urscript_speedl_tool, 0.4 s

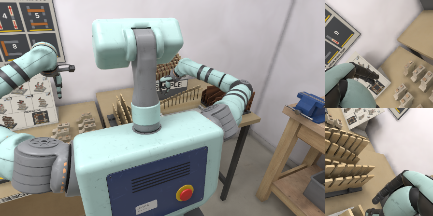R 28 506 991, -6 100 1, -84 -5 54, 4, tips 13 27 105, 13 51 106, 5 37 62. L -406 395 754, 0 100 0, 40 0 -92, 81, tips 13 10 103, 18 -89 104, 3 -89 105. Base. Camera 658, 2 52 85, 100 -4 0

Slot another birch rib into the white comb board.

speedl(in_tool([0.119, 0.076, 0.012, 0.02, 0.00, -0.62]), a=5) # right
rq_move(240) # right
set_thumb([0.000, 0.000, 0.000]) # right
set_index([0.000, 0.000, 0.000]) # right
set_middle([0.000, 0.000, 0.000]) # right
speedl(in_tool([-0.001, 0.000, 0.000, 0.00, 0.00, 0.00]), a=5) # left
rq_move(0) # left
set_thumb([0.000, 0.000, 0.000]) # left
set_index([0.000, 0.000, 0.000]) # left
set_middle([0.000, 0.000, 0.000]) # left
set_base([0.000, 0.000, 0.000])
